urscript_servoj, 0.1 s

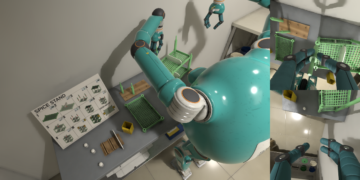R joints 89 90 -62 97 106 -102 17, 422 -398 336, 0 0 -100, 97 23 0, 26, tips 0 -22 145, 12 21 146, -12 21 146. L joints 104 23 -72 60 -85 102 -17, 512 -5 267, -4 10 -99, 23 -97 -11, 6, tips 0 13 145, 12 -8 146, -12 -12 146. Torso joints 486. Base. Camera -174 498 883, 60 -26 -76, -52 -85 -12
servoj([1.5449, 1.5674, -1.0810, 1.6986, 1.8448, -1.7793, 0.2970]) # right
rq_move(202) # right
set_thumb([0.000, -0.022, 0.145]) # right
set_index([0.012, 0.021, 0.146]) # right
set_middle([-0.012, 0.021, 0.146]) # right
servoj([1.8173, 0.3938, -1.2493, 1.0453, -1.4865, 1.7770, -0.3041]) # left
rq_move(243) # left
set_thumb([0.000, 0.013, 0.145]) # left
set_index([0.012, -0.008, 0.146]) # left
set_middle([-0.012, -0.012, 0.146]) # left
set_torso([0.486])
set_base([0.000, 0.000, 0.0000])

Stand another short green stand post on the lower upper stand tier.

servoj([1.5449, 1.5674, -1.0828, 1.6981, 1.8457, -1.7783, 0.2953]) # right
rq_move(201) # right
set_index([0.012, 0.021, 0.147]) # right
servoj([1.8123, 0.3816, -1.2524, 1.0350, -1.4924, 1.7673, -0.3052]) # left
rq_move(255) # left
set_thumb([0.000, -0.007, 0.134]) # left
set_index([0.012, 0.005, 0.140]) # left
set_middle([-0.012, 0.006, 0.138]) # left
